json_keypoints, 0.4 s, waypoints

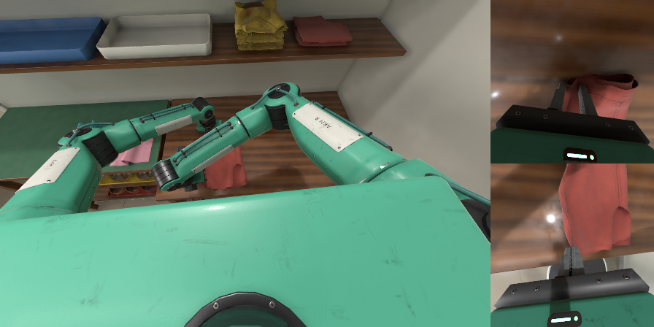R 372 146 842, 27 -22 -94, 7 -97 25, 2. L 614 94 774, -1 -8 -100, -17 -98 8, 25. Base. Camera 118 -5 1467, 44 -5 -89, -11 -99 0
{"right": {"points": [340.2, 172.5, 954.4, 371.4, 156.9, 839.1, 373.0, 135.5, 844.5]}, "left": {"points": [616.0, 102.7, 893.8, 610.5, 71.2, 775.9, 618.3, 115.9, 772.4]}, "base": [0.0, 0.0, 0.000]}

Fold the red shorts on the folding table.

{"right": {"points": [340.4, 172.5, 954.6, 371.6, 156.0, 839.5, 373.1, 136.7, 844.4]}, "left": {"points": [615.3, 97.6, 891.8, 610.5, 70.1, 773.5, 616.9, 107.4, 770.7]}}
